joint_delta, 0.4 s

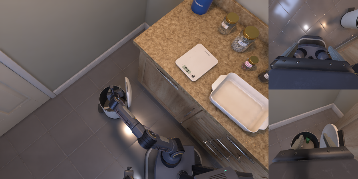R joints -16 42 -72 69 -8 45 37, 516 -606 596, 11 -69 -71, -93 -32 17, 70. L joints -50 29 -4 51 -13 115 42, 377 -6 784, 0 0 -100, 0 -100 0, 110. Torso joints 6. Camera 375 -140 1968, 0 -32 -95, -100 -5 2

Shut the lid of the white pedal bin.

R309434329638415480556500 L500500500500500499500500
